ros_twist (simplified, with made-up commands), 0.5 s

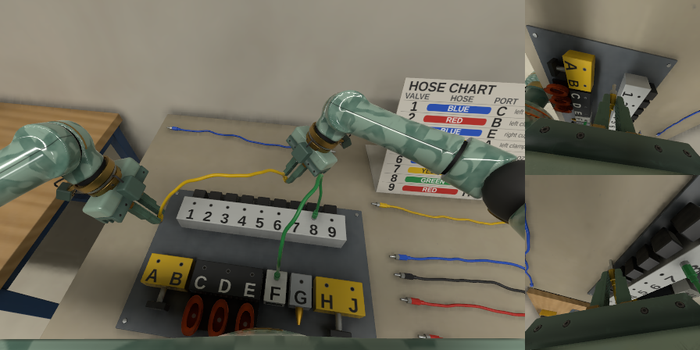R 483 -68 91, -8 45 -89, -82 -54 -19, 11. L 354 224 127, -5 -39 -92, 99 -15 2, 11. Base. Head 0 53. Camera 116 0 584, 60 0 -80, 0 -100 0

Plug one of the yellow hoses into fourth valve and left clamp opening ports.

right_twist: {linear: {x: -0.110, y: 0.154, z: 0.073}, angular: {x: 0.29, y: 0.55, z: 0.03}}
right_gripper: {position: 0.000}
left_twist: {linear: {x: -0.108, y: 0.029, z: 0.001}, angular: {x: -0.59, y: 0.07, z: 0.15}}
left_gripper: {position: 0.000}
cmd_vel: {linear: {x: 0.000, y: 0.000}, angular: {z: 0.000}}
head: {pan: 0.00, tilt: 0.00}
